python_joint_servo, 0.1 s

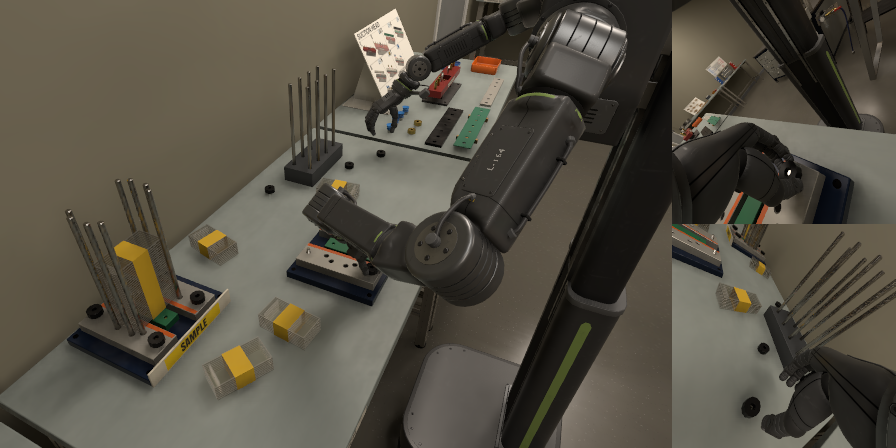R joints 53 65 -86 90 88 -25 -22, 497 -310 87, 0 0 -100, 78 63 0, 45, tips 13 11 105, 17 69 105, 3 69 105, -11 69 102, -23 71 91. L joints 15 54 -44 101 -92 77 83, 320 228 55, 0 -1 -100, 55 84 -1, 19, tips 16 -23 104, 20 -55 106, 5 -54 105, -9 -36 47, -18 -35 43. Torso joints 906. Base. Camera 103 882 691, 33 -72 -61, -91 -42 1
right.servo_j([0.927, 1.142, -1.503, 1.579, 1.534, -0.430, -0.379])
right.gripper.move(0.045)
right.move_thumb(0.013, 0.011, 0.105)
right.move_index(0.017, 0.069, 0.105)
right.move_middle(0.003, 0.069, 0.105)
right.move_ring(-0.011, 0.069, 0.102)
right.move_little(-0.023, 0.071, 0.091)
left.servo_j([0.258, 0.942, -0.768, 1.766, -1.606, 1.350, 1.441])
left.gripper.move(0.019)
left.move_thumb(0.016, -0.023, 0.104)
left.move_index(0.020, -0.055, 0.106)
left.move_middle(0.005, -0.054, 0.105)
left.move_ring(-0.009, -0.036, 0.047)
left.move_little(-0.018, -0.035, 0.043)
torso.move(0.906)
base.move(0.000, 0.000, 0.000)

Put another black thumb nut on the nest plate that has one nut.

right.servo_j([0.927, 1.140, -1.502, 1.575, 1.541, -0.431, -0.385])
right.move_thumb(0.013, 0.010, 0.105)
right.move_middle(0.003, 0.068, 0.105)
right.move_ring(-0.011, 0.070, 0.102)
left.servo_j([0.537, 0.927, -1.093, 1.707, -1.562, 1.450, 1.206])
left.gripper.move(0.003)
left.move_thumb(0.012, -0.056, 0.089)
left.move_index(0.017, -0.034, 0.098)
left.move_middle(0.005, -0.039, 0.098)
